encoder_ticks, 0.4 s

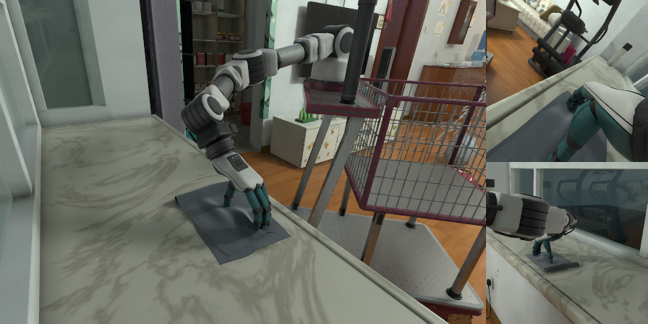R joints -39 102 87 51 -58 62 -72, 490 613 676, -6 3 -100, -85 52 7, 96, tips 16 -15 122, 21 98 126, 4 96 125, -12 96 122. Camera 424 1099 1020, 15 -90 -41, -98 -18 4
1607,3210,3035,2624,1384,2753,1231,96,16,-15,122,21,98,126,4,96,125,-12,96,122

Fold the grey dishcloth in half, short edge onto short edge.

1596,3209,3034,2621,1384,2747,1237,96,15,-14,122,21,105,124,4,106,126,-12,106,122
